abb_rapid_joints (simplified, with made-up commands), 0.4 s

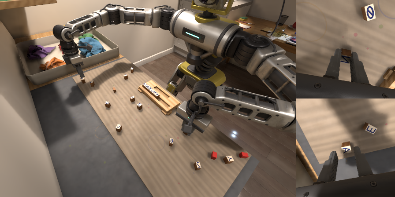R joints 93 45 -95 65 -87 88 -158, 551 -340 69, 0 0 -100, 3 100 0, 32. L joints 80 65 -86 128 83 -88 -109, 341 235 36, 0 0 -100, 14 -99 0, 19. Torso joints 326. Base. Camera 640 348 513, -43 -53 -73, -78 62 2
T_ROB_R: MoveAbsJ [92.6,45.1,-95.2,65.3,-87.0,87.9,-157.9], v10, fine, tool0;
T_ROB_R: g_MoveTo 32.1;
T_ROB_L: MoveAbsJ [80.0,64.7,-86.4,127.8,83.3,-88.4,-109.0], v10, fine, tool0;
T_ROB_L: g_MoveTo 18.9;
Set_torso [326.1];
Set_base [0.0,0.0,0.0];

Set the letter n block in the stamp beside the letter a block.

T_ROB_L: MoveAbsJ [83.5,64.7,-83.2,128.3,88.4,-92.5,-108.5], v100, fine, tool0;
T_ROB_L: g_MoveTo 0.0;
Set_base [-0.1,-0.1,0.0];
